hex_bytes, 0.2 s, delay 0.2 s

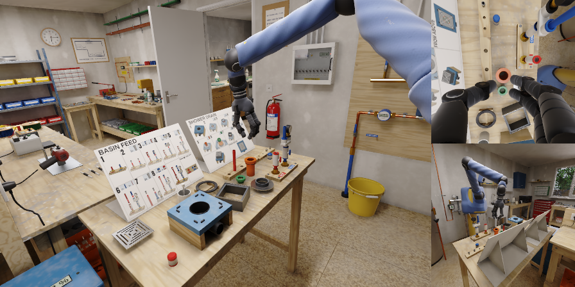R 128 347 1027, 16 99 -1, 69 -11 -72, 26, tips 0 -25 176, 15 23 178, -15 23 178. Base. Camera 560, -2 35 94, 100 7 0

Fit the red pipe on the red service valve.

71C7298887EC7F77BAD47800800800800800800800800800800800800
